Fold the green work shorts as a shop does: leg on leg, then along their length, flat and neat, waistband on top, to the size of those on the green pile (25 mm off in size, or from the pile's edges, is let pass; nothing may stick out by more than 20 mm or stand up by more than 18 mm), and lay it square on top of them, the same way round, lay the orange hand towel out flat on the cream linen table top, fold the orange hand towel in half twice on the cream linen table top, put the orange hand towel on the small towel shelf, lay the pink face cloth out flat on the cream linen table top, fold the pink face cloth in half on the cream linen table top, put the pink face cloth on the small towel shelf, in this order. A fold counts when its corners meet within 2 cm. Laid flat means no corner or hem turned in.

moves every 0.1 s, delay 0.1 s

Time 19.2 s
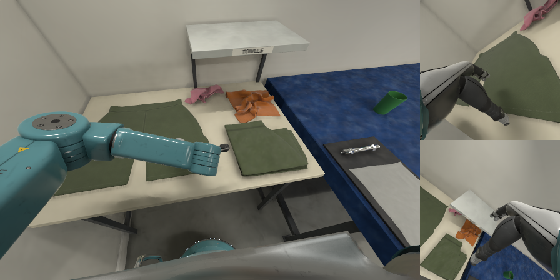C552 R550460339496600499488500599096t515488623i521606624m504606625e565470278 L477614319488598512570517431096t515512623i521394624m504394625e431554293 E492552

R496513518498502511500
R497516521497503514500
R497518523496504516500
R496520525495505519500
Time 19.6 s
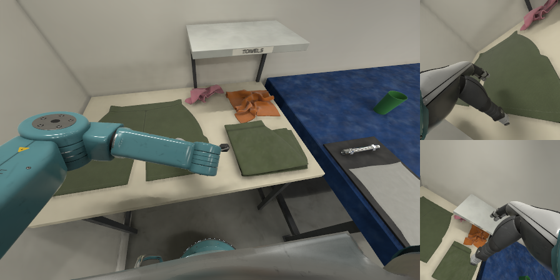C552 R548466347479598496491502600096t515488623i521606624m504606625e570475283 L477614319488598512570517431096t515512623i521394624m504394625e431554293 E492552

R497521525494506522500
R500521525493508524500
R504521524492510527500e531532520
R507519522490511529500e532537517
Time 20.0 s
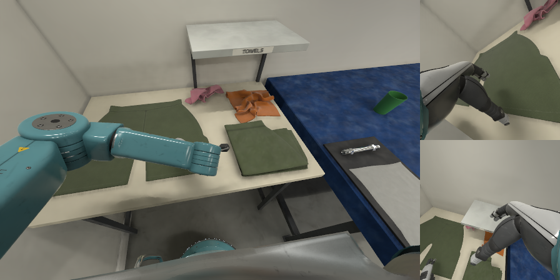C552 R546474357448585491499510599096t515488623i521606624m504606625e580484290 L477614319488598512570517431096t515512623i521394624m504394625e431554293 E492552

R512517520489512531500e534539513
R517515517488514533500e536540509
R525512513486515535500e537543503
R532509510485516536500e537545497
